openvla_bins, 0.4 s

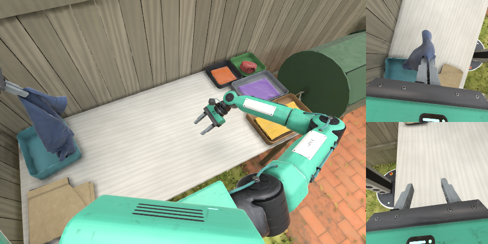R 84 26 978, -70 62 35, -44 -76 47, 60. L -564 -104 689, 34 29 89, 54 72 -44, 3. Base. Camera 1067, 2 -53 -85

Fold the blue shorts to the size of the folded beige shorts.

136 110 136 118 110 140 139 169 107 106 132 140 131 0 128 128 128
